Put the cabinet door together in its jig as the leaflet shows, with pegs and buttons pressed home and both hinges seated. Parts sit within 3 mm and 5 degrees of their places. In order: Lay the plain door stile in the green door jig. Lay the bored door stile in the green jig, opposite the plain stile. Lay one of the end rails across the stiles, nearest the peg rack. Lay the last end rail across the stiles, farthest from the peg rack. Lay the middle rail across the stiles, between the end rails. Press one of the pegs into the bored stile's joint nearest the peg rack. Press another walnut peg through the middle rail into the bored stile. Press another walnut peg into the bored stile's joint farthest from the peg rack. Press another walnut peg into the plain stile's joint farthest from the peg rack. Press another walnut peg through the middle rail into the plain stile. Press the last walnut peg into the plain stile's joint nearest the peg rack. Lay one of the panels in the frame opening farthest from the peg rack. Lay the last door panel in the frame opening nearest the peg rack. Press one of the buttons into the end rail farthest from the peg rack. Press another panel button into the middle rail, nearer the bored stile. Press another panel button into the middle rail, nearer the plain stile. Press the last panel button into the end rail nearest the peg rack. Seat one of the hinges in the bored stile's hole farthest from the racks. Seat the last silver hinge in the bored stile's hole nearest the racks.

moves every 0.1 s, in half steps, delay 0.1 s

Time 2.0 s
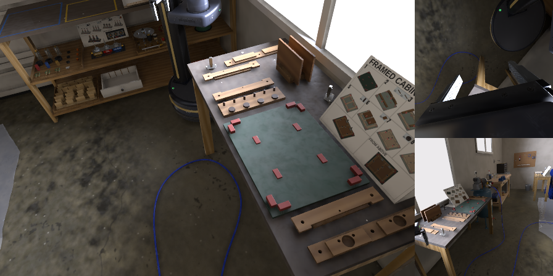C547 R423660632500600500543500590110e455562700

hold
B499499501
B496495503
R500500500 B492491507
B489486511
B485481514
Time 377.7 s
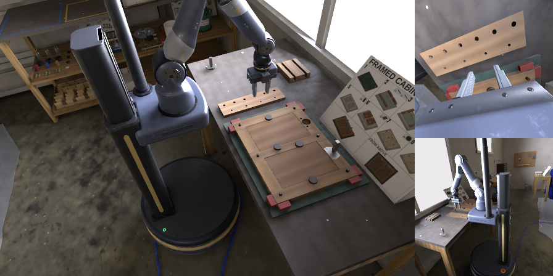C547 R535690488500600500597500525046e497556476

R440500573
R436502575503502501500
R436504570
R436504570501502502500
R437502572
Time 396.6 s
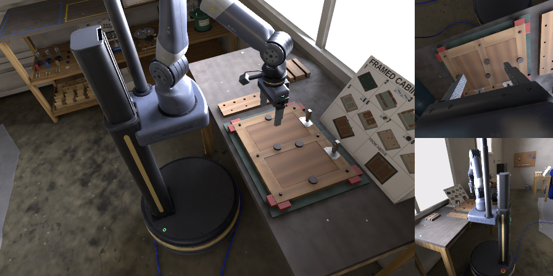C547 R537655412500600500470500595090e478548447

hold
R500500500
hold
hold
hold
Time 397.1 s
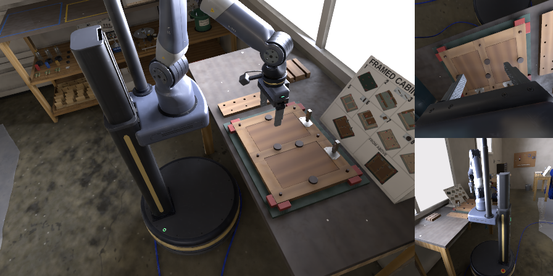C547 R537655412500600500470500595090e478548447

hold
hold
hold
hold
hold
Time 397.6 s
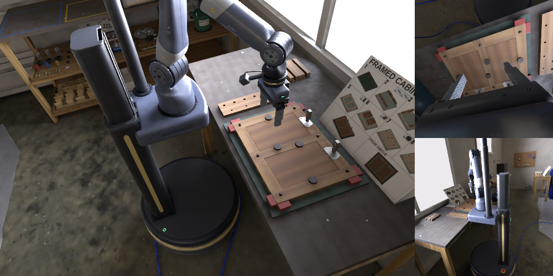C547 R537655412500600500470500595090e478548447

done
